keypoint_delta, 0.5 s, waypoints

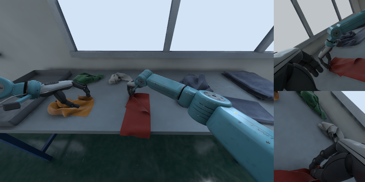R -36 438 492, -4 100 6, -58 -7 81, 0, tips 19 44 123, 28 53 125, 4 48 123. L -244 293 287, 46 89 6, -54 34 -77, 47, tips 15 -16 124, 21 -77 125, 4 -78 125. Base. Head 0 40. Camera 466, 0 64 77, 100 0 0

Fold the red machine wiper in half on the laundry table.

R498501506497502501481495523t496486501i492509499m501516501 L550536503472504477487516482t500502500i500498500m500497500 B500500500
